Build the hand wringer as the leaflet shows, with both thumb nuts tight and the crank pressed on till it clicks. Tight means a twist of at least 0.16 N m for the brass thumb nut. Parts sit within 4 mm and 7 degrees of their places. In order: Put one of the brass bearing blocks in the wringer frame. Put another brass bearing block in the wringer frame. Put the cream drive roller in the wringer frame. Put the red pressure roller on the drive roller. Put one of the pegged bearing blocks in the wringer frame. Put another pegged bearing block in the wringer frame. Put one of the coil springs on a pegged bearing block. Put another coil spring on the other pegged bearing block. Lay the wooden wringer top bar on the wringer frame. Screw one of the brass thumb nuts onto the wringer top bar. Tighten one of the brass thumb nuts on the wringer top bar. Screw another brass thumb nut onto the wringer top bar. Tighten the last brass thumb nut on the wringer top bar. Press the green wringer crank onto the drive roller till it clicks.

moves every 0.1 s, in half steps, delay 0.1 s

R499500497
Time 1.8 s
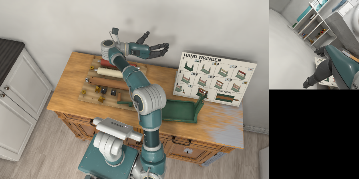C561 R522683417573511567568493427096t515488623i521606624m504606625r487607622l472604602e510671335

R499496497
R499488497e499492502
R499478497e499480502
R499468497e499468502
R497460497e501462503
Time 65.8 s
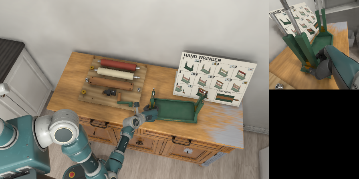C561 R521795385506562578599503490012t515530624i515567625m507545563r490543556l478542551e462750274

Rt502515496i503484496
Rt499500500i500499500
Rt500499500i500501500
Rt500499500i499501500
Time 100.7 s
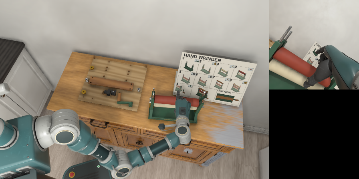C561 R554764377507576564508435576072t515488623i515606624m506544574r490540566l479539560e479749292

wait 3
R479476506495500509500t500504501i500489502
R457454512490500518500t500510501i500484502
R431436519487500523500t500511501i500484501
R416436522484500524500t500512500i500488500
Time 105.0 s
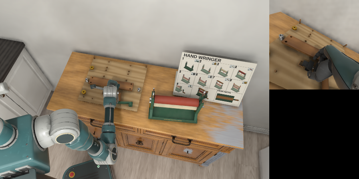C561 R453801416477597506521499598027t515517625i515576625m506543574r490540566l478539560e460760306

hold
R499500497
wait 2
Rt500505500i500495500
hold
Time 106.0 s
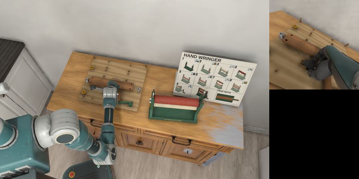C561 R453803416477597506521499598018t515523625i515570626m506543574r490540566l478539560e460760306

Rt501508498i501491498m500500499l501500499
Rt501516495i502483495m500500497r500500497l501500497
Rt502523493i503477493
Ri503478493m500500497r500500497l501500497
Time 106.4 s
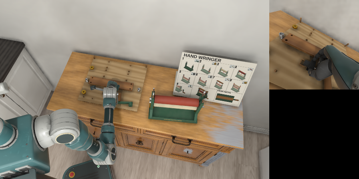C561 R453803416477597506521499598016t515525624i515568625m506544572r490540563l479539557e460760306

Rt502523494i503477493m500500497r500500497l501501497
R496490499m500500497
R494476498t502523493i503478493m500500497r500500497l500500498
R490466499500496494500m500500497r500501497l500500498
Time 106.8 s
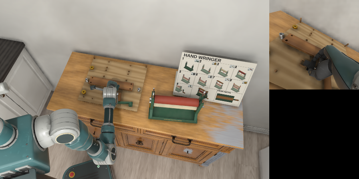C561 R452801416477597506521499598016t515525624i515568625m506544568r490540560l479540554e460760306

R486462498500492485500
R482470497501486475500m500500497r500501498l500501498
R480478492503482470500
R477486487504480466500
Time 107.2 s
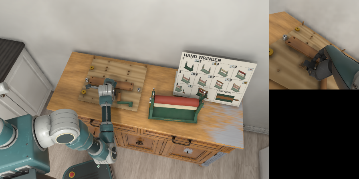C561 R450795415491599505513496599016t515525624i515568625m506544565r490541557l479540552e461759307

R476490484504482466500m500501498r499501499l500501499
R476494484505484464500
R478498485505484464500
R478498485507484463500r500501499l500501500
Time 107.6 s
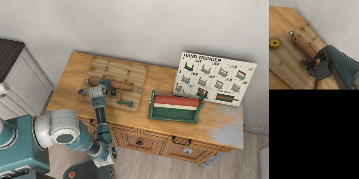C561 R446794413514599509499491600016t515525624i515568625m506545563r490542556l478541551e460760304

R478500485507484463500
R478500485507486463500
R479500485507486463500
R480502483507486463500e498498487
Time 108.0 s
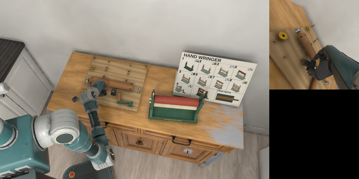C561 R443794410538591516486488598016t515525624i515568625m506545563r490543556l478542551e457760301

R480504483509486463500e511496491
R480504483509488463500e516494495
R481504486509488463500
R481504486509488463500
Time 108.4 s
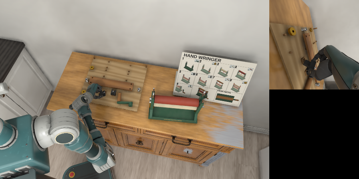C561 R440794408558577525475487596016t515525624i515568625m506545563r490543556l478542551e459759299

R481506486509488463500
R482506484509488463500
R484508485509488463500
R484510485511486464500
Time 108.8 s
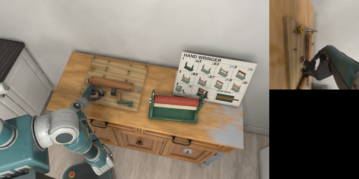C561 R438795406573558535464490593016t515525624i515568625m506545563r490543556l478542551e457759297

R483508486511486464500
R486510485511486464500
R487510488511486464500
R489514488511486464500
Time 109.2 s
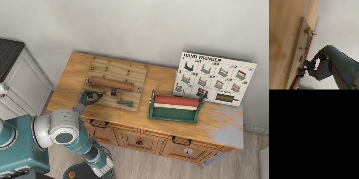C561 R435796404581536547453493588016t515525624i515568625m506545563r490543556l478542551e457759296

R489514488511486464500
R490518491509488469500
R495522494507490477500
R499520497504494487500
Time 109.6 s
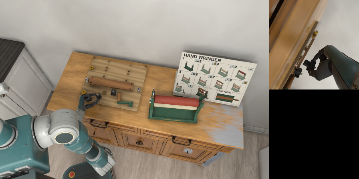C561 R434799402582515555445499583016t515525624i515568625m506545563r490543556l478542551e458759298

hold
hold
hold
R499510497499500497500
R499518497499500496500
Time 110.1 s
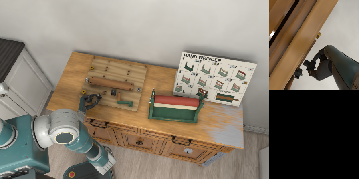C561 R434800402582512556443499582016t515525624i515568625m506545563r490543556l478542551e459759299

R499518497
R498510499
R498506499
R498506499
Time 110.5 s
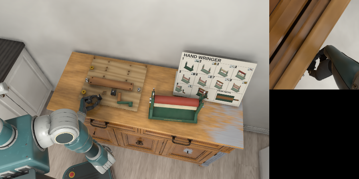C561 R434803402582511556443501582016t515525624i515568625m506545563r490543556l478542551e458759300

hold
hold
hold
Rt501511497i502488497
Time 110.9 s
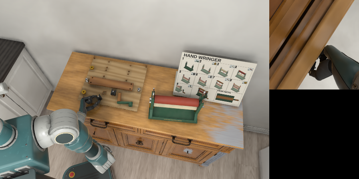C561 R434804402582511556443501582016t515525624i515568625m506545563r490543556l478542551e458759300

Rt499500500i500499500
Rt500499500i500501500
Rt500499500i500502500
Rt500499500i500502500
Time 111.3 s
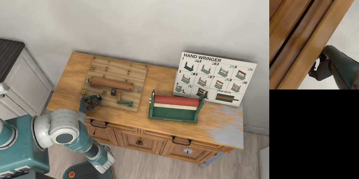C561 R434804402582511556443501582019t514523624i515571626m506545563r490543556l478542551e458759300

Rt500498500i500502500
Rt501493500i500506500m500499504r500500503l501498502
Rt501494500m500498507r500499504l500499503
Rm500498507r500498507l501498505
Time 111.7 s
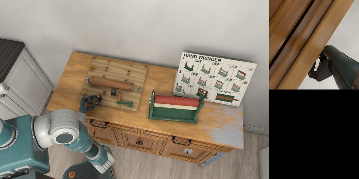C561 R434804402582511556443501582027t515518624i515576626m506543567r490542558l478541553e458759300

Rt500499500m500500506l500499504
Rm500501504r500501503
R490488493t500503500i500497500m500501503r500500503l500499504
R474468482501500498500t500511499i501490499m500501500r500499501l501500502
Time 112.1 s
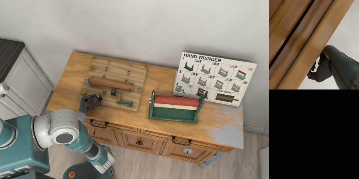C561 R433803402582511556443501582028t515517624i515576626m506543573r490541564l478539558e458759299

R469458478503504503500t500502500i500497500m500500501r500499502l501500502
R478466485510512514500t501509498i501490498m500500499r500500499l501500499e487504496
R490480493516518524500t500497500i500503500m500500501r500500501l500500501e491506514
R499488497516520530500e494506519
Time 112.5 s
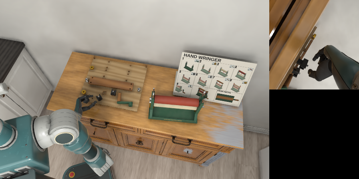C561 R429797399585515551449491586016t516525623i516568625m506543573r490540565l479539559e455760298

R503490499515520532500i499505501e496502513
R505490497515518532500e504502516
R506490495515514534500e509500511
R508490496514512536500e508498502
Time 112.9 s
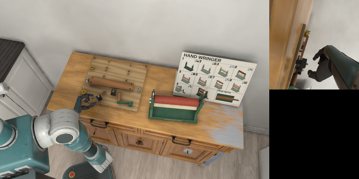C561 R430796398585530544464473589023t515521624i515573626m506544574r490540566l479539560e456760301

R508490496514512536500
R508490496512510535500
R508492496512508537500
R510492495512506537500
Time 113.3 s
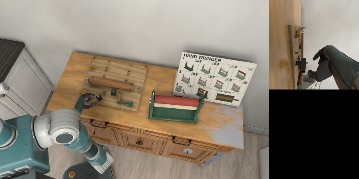C561 R432795398578547541479458588023t515520624i515573626m506544574r490540566l479539560e457760299

R510492495512506537500e506494473
R510492495512504537500e509492471
R508492496511502539500
R510492495509502538500
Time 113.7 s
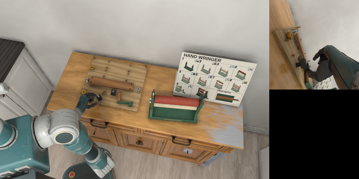C561 R433794397565563543495447585023t515520624i515573626m506544574r490540566l479539560e459758294

R512492495509502538500
R512494495509502538500
R511494497509500538500
R512494495507500538500
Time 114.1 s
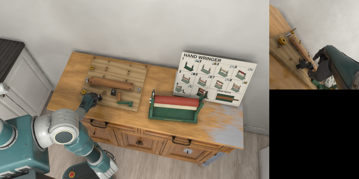C561 R435793397546575547511443582023t515520624i515573626m506544574r490540566l479539560e463755290

R512494495507500538500
R512494495507500540500
R512496495507502540500
R512496495505502539500
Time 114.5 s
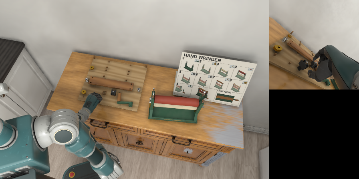C561 R437792396524583550526444579023t515520624i515573626m506544574r490540566l479539560e469752286

R511496497505502539500e531480487
R513496498505502539500e531478487
R513498498505504539500e526480485
R512498495503504539500e520480483
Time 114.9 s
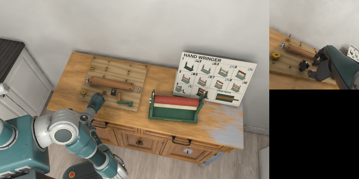C561 R439792395502585553542452577023t515520624i515573626m506544574r490540566l479539560e474748283

R512498495503506539500e517482484
R511498497503508539500e515484486
R511500497501510538500
R511500497501510538500
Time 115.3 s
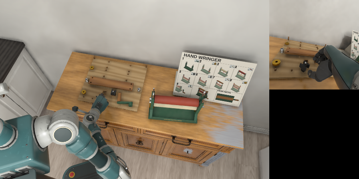C561 R441791395482582554557464573023t515520624i515573626m506544574r490540566l479539560e477745280

R511500497499512537500
R511502497499516537500
R511502499498518535500
R509504499496520534500e495500494
